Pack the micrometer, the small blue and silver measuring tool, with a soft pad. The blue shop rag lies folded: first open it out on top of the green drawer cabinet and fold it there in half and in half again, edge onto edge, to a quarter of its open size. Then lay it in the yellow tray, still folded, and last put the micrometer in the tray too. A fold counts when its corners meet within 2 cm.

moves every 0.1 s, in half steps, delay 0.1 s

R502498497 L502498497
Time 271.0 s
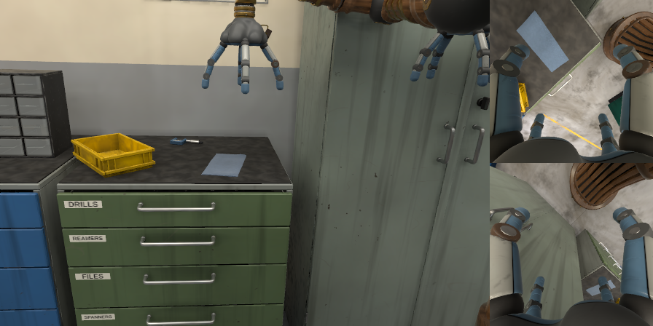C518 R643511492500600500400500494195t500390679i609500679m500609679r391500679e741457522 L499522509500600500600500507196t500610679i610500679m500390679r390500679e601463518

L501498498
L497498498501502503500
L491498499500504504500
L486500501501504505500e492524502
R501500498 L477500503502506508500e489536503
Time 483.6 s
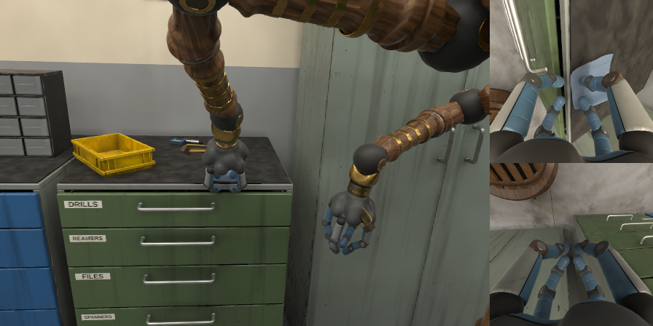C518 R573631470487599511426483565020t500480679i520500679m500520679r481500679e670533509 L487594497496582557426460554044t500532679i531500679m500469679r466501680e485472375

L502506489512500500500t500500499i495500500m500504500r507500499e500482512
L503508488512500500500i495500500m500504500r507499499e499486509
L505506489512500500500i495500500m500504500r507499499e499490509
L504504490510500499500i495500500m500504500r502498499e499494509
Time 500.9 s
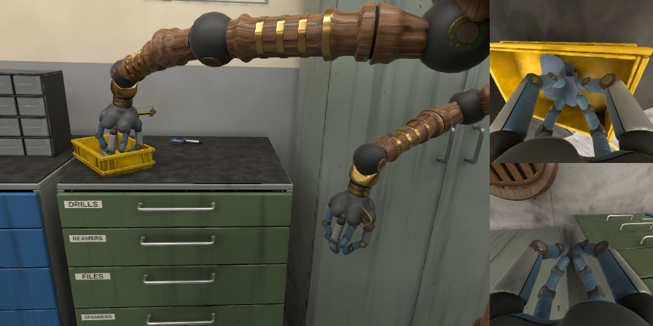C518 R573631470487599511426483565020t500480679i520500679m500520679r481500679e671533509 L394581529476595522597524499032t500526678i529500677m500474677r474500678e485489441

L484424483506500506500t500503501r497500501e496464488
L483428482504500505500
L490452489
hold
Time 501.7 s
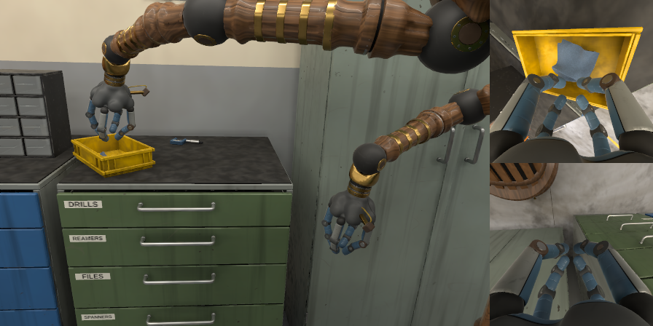C518 R573631470487599511426483565020t500480679i520500679m500520679r481500679e671534509 L390566527473593525596527500037t500528679i528500679m500472679r472500679e483481437

L504494500505502499500
L505494508515506495500
L504494512520510491500
L503496514522512490500
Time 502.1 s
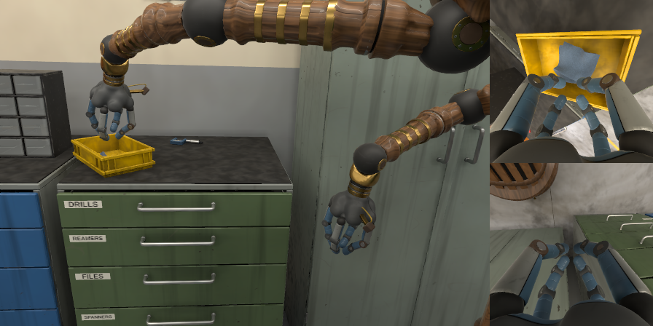C518 R573631469487599511426483565020t500480679i520500679m500520679r481500679e671534509 L390565528477592532597525499037t500528679i528500679m500472679r472500679e483484435

L503496514522512490500
L504494512521510492500
L507494511516508493500
hold
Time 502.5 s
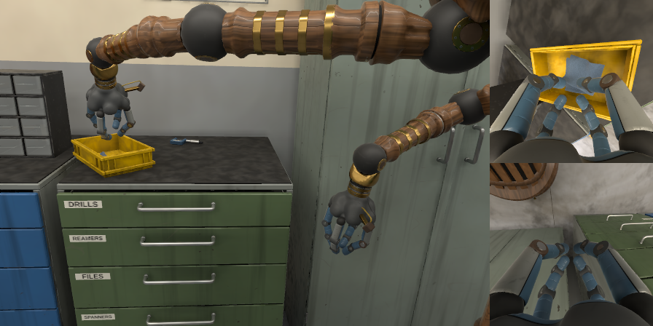C518 R573631470487599511426483565020t500480679i520500679m500520679r481500679e671534509 L390564533487587548598518494037t500528679i528500679m500472679r472500679e483491435

L505498499503500499500
hold
hold
L507494497
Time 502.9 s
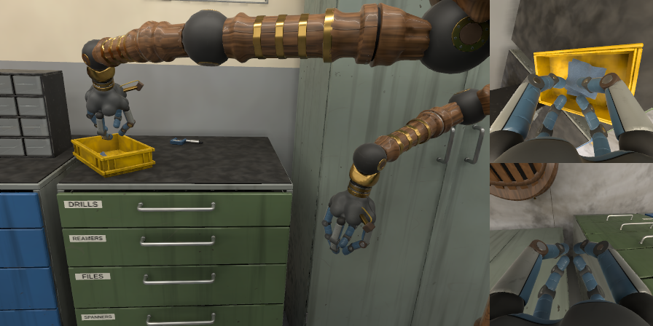C518 R573631470487599511426483565020t500480679i520500679m500520679r481500679e671534509 L390564533488586550598517494037t500528679i528500679m500472679r472500679e483492436

hold
R503502499
R503506499 L505494496
R501512498e495514497 Le506514518
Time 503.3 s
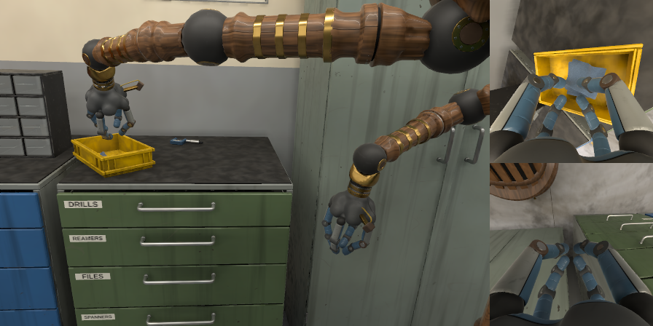C518 R573632470487599511426483565020t500480679i520500679m500520679r481500679e671534509 L390564533488586550598517494037t500528679i528500679m500472679r472500679e483492435

R501518498e494522499 Le504518516
R502524497e496526500 Le504520516
R501526498e497528498 Le504522516
R501532498e497534498 Le504524516
